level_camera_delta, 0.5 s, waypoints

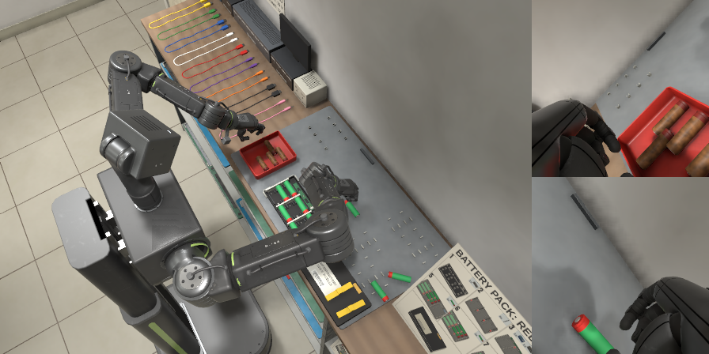R 155 1298 697, 11 97 -22, 88 1 47, 12, tips 14 22 91, 14 56 91, 5 36 62, -9 34 55, -18 33 50. L -135 1269 937, 10 99 4, -92 10 -39, 13, tips 14 -21 90, 14 -57 92, 5 -36 62, -9 -34 55, -18 -32 50. Base. Camera 1370, -6 85 52, 100 7 0

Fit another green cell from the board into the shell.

R528532498495499495499t500500500m500500500r500500500l500500499 L500500500500500500499t500500500i500500500m500500500l500500500 B500500500
